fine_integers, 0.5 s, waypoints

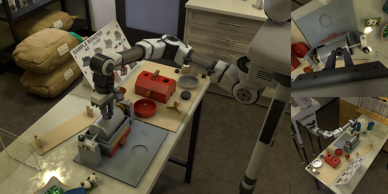R 652 371 203, -1 0 -100, 1 100 0, 23. Base. Camera 73 991 947, 43 -66 -62, -84 -55 0
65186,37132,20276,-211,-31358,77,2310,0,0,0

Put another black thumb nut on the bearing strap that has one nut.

64854,46584,18371,6901,-30666,-68,24,23,3,0
